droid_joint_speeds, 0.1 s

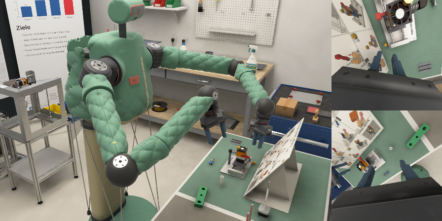R joints 63 39 -64 127 -119 102 106, 650 -85 233, 28 5 -96, -46 -87 -18, 71. L joints 78 43 -89 101 -96 81 -63, 781 160 117, -3 -9 -100, -86 52 -2, 29. Torso joints 774. Base. Camera 1040 -1224 900, -46 79 -41, 86 51 1

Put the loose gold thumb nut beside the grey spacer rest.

[0.00, 0.00, 0.00, 0.00, 0.00, 0.00, 0.00, 0.35, 0.00, -0.04, -0.02, -0.07, 0.06, -0.02, -1.97, 0.71, 0.000, 0.000, 0.000, 0.00]
